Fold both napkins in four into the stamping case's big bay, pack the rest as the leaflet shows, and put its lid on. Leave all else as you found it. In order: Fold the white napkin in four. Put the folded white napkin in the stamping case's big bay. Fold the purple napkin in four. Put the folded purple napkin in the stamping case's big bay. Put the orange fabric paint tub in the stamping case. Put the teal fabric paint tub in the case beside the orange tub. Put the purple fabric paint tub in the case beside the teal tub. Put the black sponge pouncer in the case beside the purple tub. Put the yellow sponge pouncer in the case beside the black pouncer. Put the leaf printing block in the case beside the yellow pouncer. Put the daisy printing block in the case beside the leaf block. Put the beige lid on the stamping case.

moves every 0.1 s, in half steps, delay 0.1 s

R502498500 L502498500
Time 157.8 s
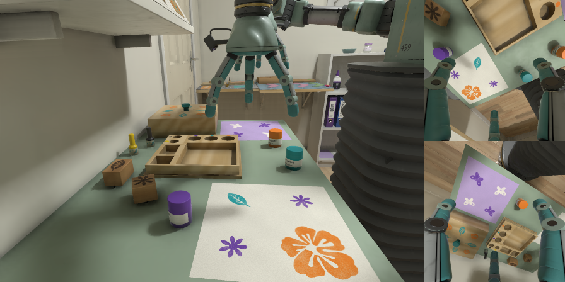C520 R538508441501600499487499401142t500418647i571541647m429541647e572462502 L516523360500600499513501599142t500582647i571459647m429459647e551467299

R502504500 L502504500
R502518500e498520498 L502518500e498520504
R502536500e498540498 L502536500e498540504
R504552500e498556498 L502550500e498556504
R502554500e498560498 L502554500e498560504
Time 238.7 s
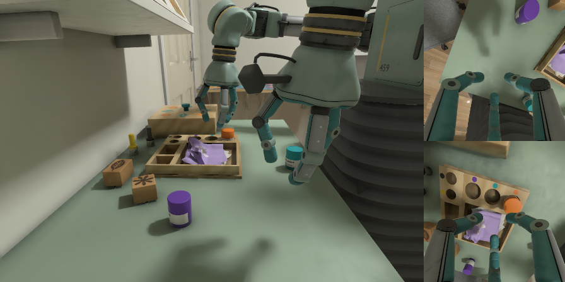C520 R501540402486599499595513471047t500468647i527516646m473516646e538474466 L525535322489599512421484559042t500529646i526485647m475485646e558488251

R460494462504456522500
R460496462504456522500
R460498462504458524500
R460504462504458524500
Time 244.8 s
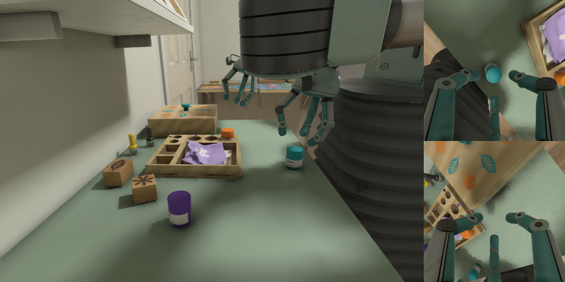C520 R519535447464593492590537521047t500468647i527516646m473516646e577472512 L548544375480598501403480511059t500538646i532481647m467481646e519494319

L494550499502500500500e502518480
L494548497e504522481
L496538498e505528487
L498522498e503516492
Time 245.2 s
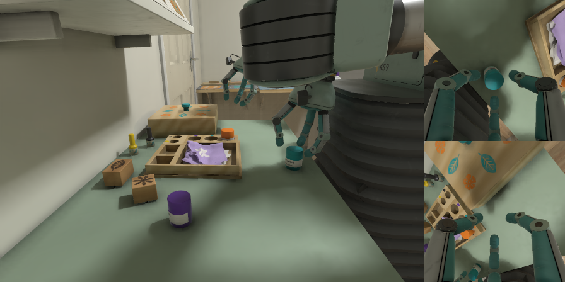C520 R519535447464593492590537521047t500468647i527516646m473516646e577473512 L547552375480598502403480511059t500538646i532481647m467481646e520497317

Le501510492
hold
hold
hold
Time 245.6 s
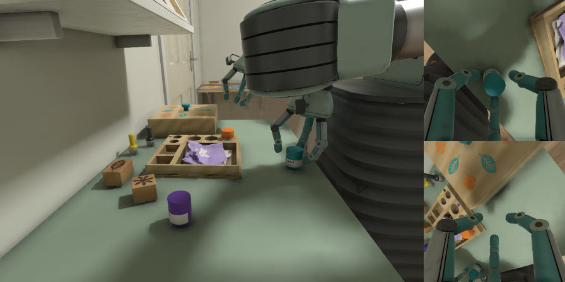C520 R519535447464593492590537521047t500468647i527516646m473516646e577473512 L547554376480598502403480511059t500538646i532481647m467481646e520498317

Lt500495500i496502500m504502500
hold
Li496502500m504502500
Lt500496500i496502500m504502500
Lt500496500i496502500m504502500
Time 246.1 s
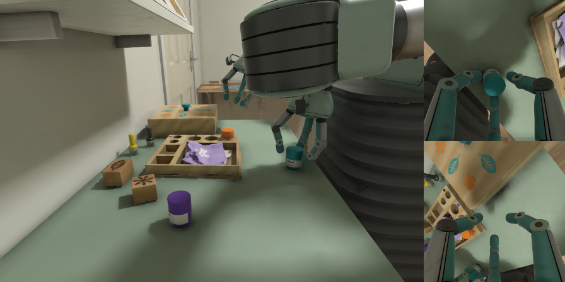C520 R519535447464593492590537521047t500468647i527516646m473516646e577473512 L547554376480598502403480511049t500532646i528484647m471484646e520498317

Lt500496500i496503500m504502500
Lt500496500i496503500m504502500
Lt500496500i496503500m504502500
Lt500496500i496502500m504502500
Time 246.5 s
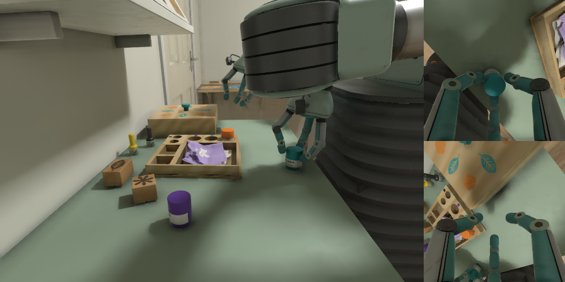C520 R519535447464593492590537521047t500468647i527516646m473516646e577473512 L547554375480598502403480511038t500527646i524487647m476486646e520498317

Lt500496500i495502500m504502500
Lt500501500i500500499m504502500
Lt500498499i496502498m502502499
Lt500492497i490506495m508505496
Lt500489496i487508495m511506495
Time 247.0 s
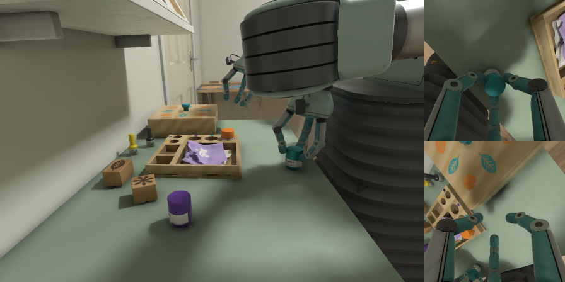C520 R519535447464593492590537521047t500468647i527516646m473516646e577473512 L547554376480598502403480511035t500526646i522487646m478488647e520498317

Li488507495
Lt500491497
hold
hold
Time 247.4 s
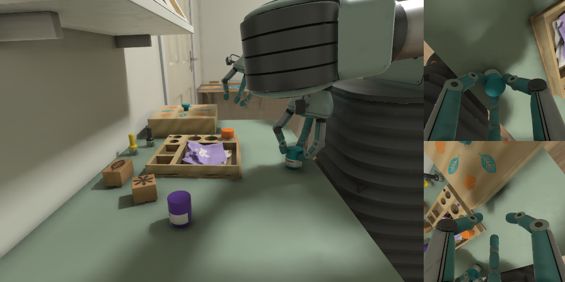C520 R519535447464593492590537521047t500468647i527516646m473516646e577473512 L547554376480598502403480511033t500524646i521487646m479488646e520498317

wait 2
L494488505500500502500
L485476512500500504500
L463458530501500506500
L441444548501500510500
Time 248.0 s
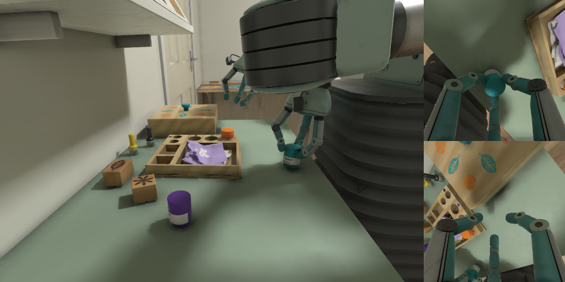C520 R519535447464593492590537521047t500468647i527516646m473516646e577473512 L544552377479598502403479511033t500524646i521487646m479488646e519496318

L422434562501500512500
L411430570501500514500
L407432570501500514500t500490496i487509494m513507494
L405436570502500516500t500489496i486510494m514507494
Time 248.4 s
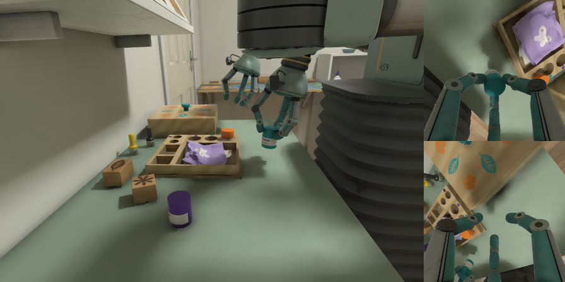C520 R519535447464593492590537521047t500468647i527516646m473516646e577473512 L531542388473596502404472511033t500524646i521487646m479488646e519486323

L401446571504500516500t500488495i484511492m516508492
L397456571504500516500
L395474571504500516500m515508493
L395492571502500516500
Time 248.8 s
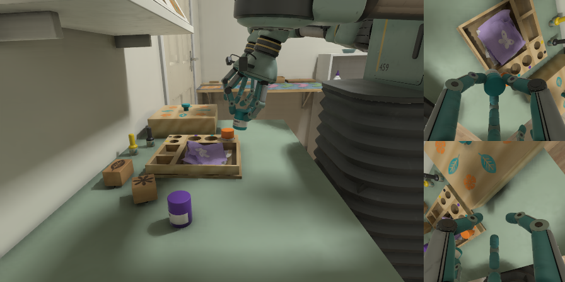C520 R519535447464593492590537521047t500468647i527516646m473516646e577473512 L514534400465594503407465510032t500524646i522488646m480488646e519479330

L405520568501500514500e504506556
L418542561
L446552544
L475548529502500502500
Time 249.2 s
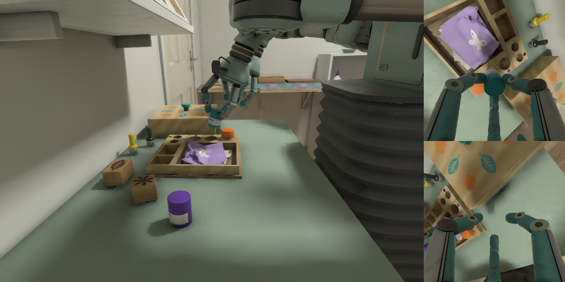C520 R519535447464593492590537521047t500468647i527516646m473516646e577473512 L500539411460592503409460510032t500524646i522488646m480488646e520481339

L495532515
L502516504
hold
hold
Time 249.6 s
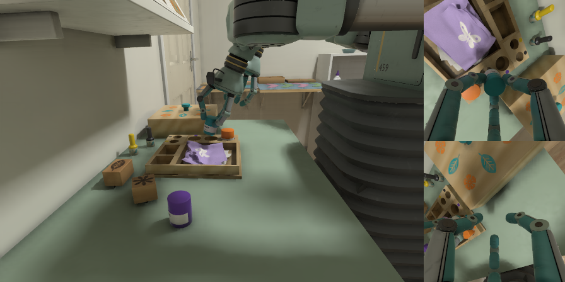C520 R519535447464593492590537521047t500468647i527516646m473516646e577473512 L499544413460592504409460510032t500524646i522488646m480488646e520485340

hold
hold
L502504496498498496500
L501512494495498494500
L499518494
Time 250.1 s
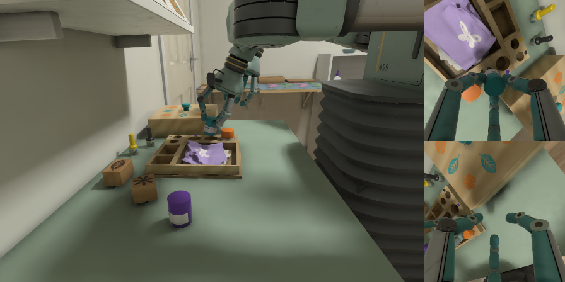C520 R519535447464593492590537521047t500468647i527516646m473516646e577473512 L499544412461592503409461509032t500524646i522488646m480488646e520485341

L499518494498500496500i483509492m514509493
L504514496498500496500
L506508495
L508504497500500496500t500490496i486508494m512507495
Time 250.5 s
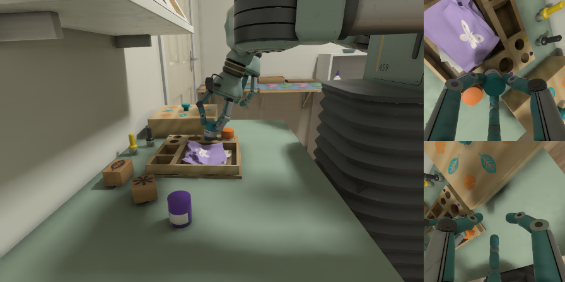C520 R519535447464593492590537521047t500468647i527516646m473516646e577473512 L499547412463593501408463510032t500524646i521488646m480488646e520487341

L508502497500500496500t500492497i488507495m509506496
L504500498499500492500
L498500498499500488500m510506496
L494500499500500480500
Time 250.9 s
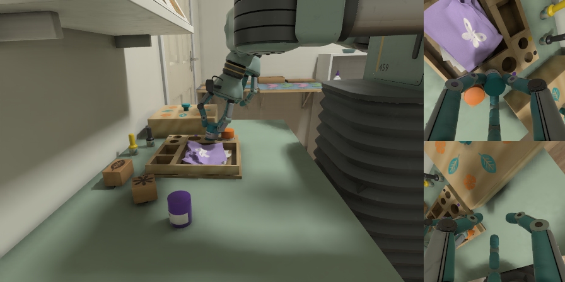C520 R519535447464593492590537521047t500468647i527516646m473516646e577473512 L499548412466594501406466510033t500525646i521488646m479488646e520487341

L490500499499500474500
L490500499499500474500
L492500499498500478500
L494502499
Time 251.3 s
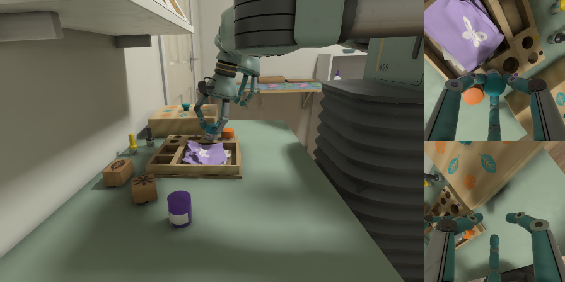C520 R519535447464593492590537521047t500468647i527516646m473516646e577473512 L498549412479598500403479510033t500524646i521488646m479488646e520488342

L496506498
L498510498
L500514498
L502512498
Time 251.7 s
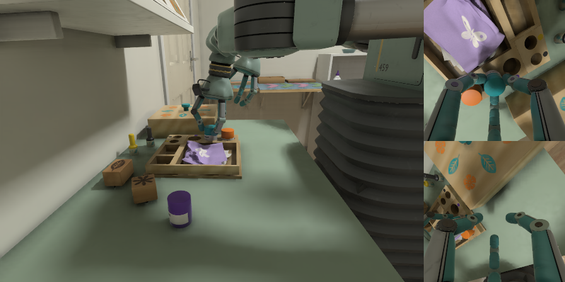C520 R519535447464593492590537521047t500468647i527516646m473516646e577473512 L497550412483599499402483510033t500524646i521488646m479488646e520489343

L502512498
hold
hold
hold
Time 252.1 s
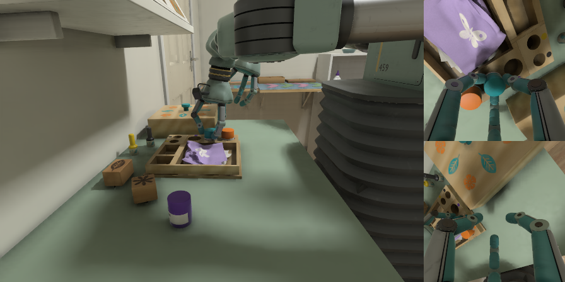C520 R519535447464593492590537521047t500468647i527516646m473516646e577473512 L497552412483598499402483510033t500524646i521488646m479488646e520490343

Lt500494498i492506497m508504497
Lt500498499i497502499m503501499
Lt500501500i501500500m499500500
Lt500502500i502499500m498499500
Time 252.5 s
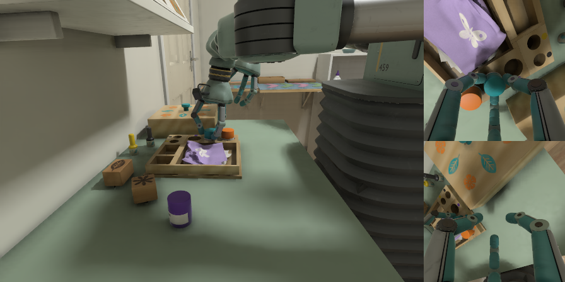C520 R519535447464593492590537521047t500468647i527516646m473516646e577473512 L497552412483598499402483510035t500526646i523487647m478488646e520490343

Lt500503500i502498500m497498500
Lt500504500i503498500m496498500
Lt500504500i504497500m496497500
Lt500503500i503498500
hold
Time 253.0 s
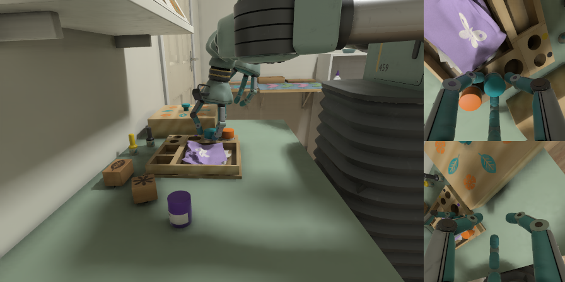C520 R519535447464593492590537521047t500468647i527516646m473516646e577473512 L497553412483598499402483510044t500530646i526485647m474485646e520490343

hold
L502496498m499500500
L502492498
L502484498
L506466497
L507450493
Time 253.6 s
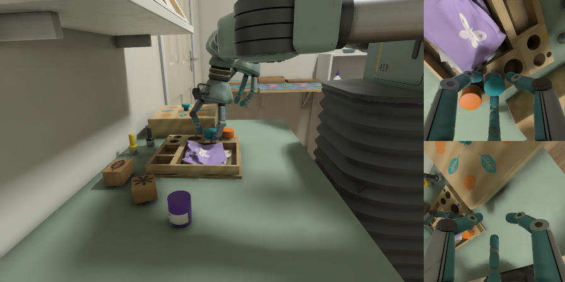C520 R519535447464593492590537521047t500468647i527516646m473516646e577473512 L497552412483598499402483510047t500531646i527484647m472484646e520489343

L507440473500498500500
L502440445500496502500
L494450406498492504500
L485464379499490506500
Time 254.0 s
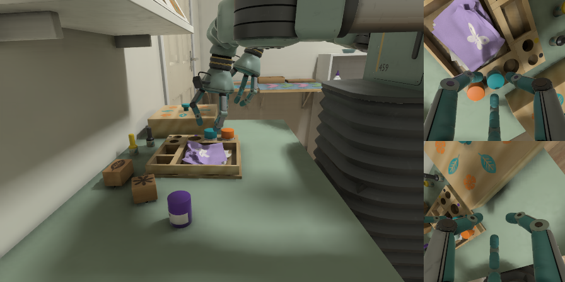C520 R519535447464593492590537521047t500468647i527516646m473516646e577473512 L498543407482598499402482509047t500531646i527484647m472484646e519483336

L481480359499488508500
L481490353501486508500
L483498353501486508500
L483502353501486508500e521512369
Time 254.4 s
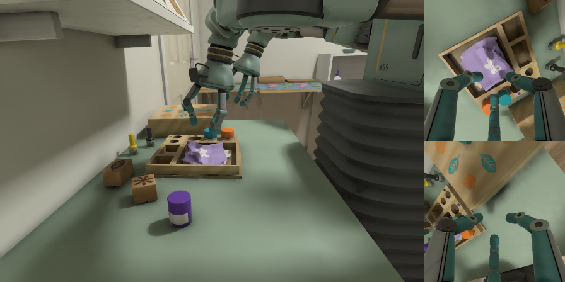C520 R519535447464593492590537521047t500468647i527516646m473516646e577473512 L494540386478597498403478503047t500531646i527484647m472484646e520481315

L483506353501486508500
L482508351501486508500
L480510351501486508500
L478514351501488510500
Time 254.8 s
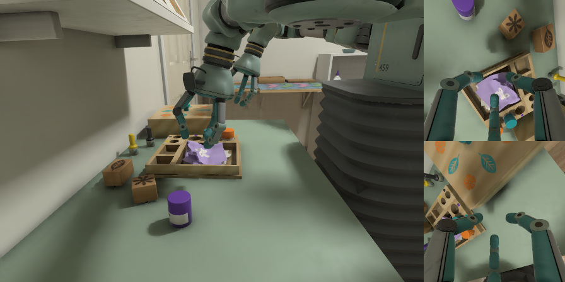C520 R519535447464593492590537521047t500468647i527516646m473516646e577473512 L491541362474596497404474495047t500531646i527484647m472484646e525483294

L481516353501488510500
L483516359501488508500
L488514383501490508500
L491510412501492506500
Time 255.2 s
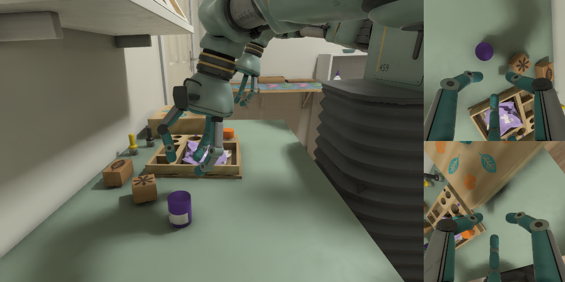C520 R519535447464593492590537521047t500468647i527516646m473516646e577473512 L487544339469595496406469488047t500531646i527484647m472484646e534486276

L497506448
hold
hold
hold
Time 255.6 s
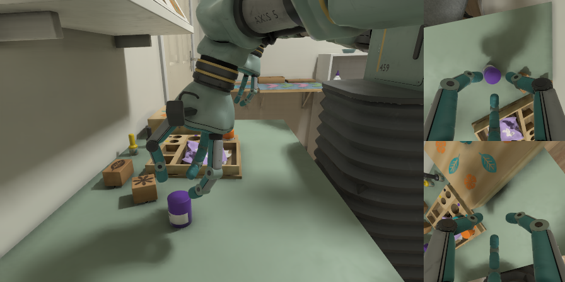C520 R519535447464593492590537521047t500468647i527516646m473516646e577473512 L486545331467594495407467486047t500531646i527484647m472484646e537487271

hold
L500508500t500505500i504498500m496498500
L496520498t500507500i506497500m495497500
L494534499
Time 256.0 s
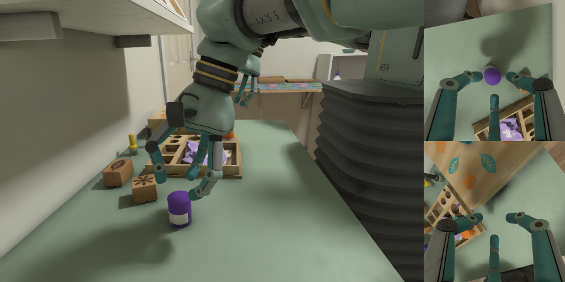C520 R519535447464593492590537521047t500468647i527516646m473516646e577473512 L486546330467594495407467486054t500535646i530483647m470483646e537487271

L492542497
L494540499498500500500
L494532499
hold
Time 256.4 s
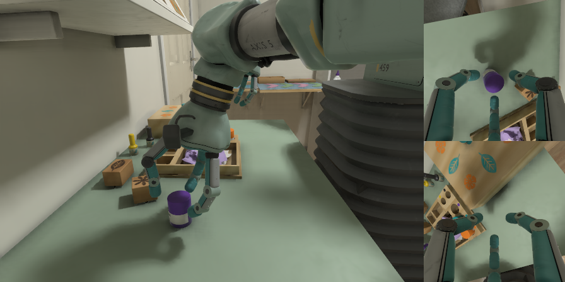C520 R519535447464593492590537521047t500468647i527516646m473516646e577473512 L484553330467594494407467486060t500538646i533481647m467481646e537491272

hold
hold
L502500500
hold
hold
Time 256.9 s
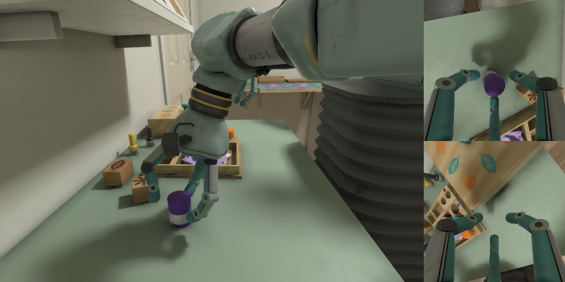C520 R519535447464593492590537521047t500468647i527516646m473516646e577473512 L484554330467594494407467486060t500538646i533481647m467481646e537492272

Lt500496500i495503500m504502500
hold
Lt500496500
Lt500496500i495503500m504502500
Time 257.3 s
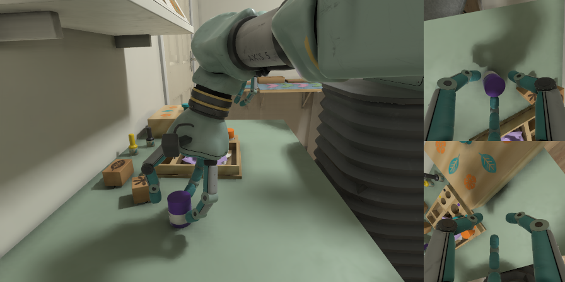C520 R519535447464593492590537521047t500468647i527516646m473516646e577473512 L484554330467594494407467486052t500535646i529483647m470483646e537492272

Lt500496500i495503500m504502500
Lt500496500i495503500
Lt500496501i495503500m504502501
Lt500496501i495503500
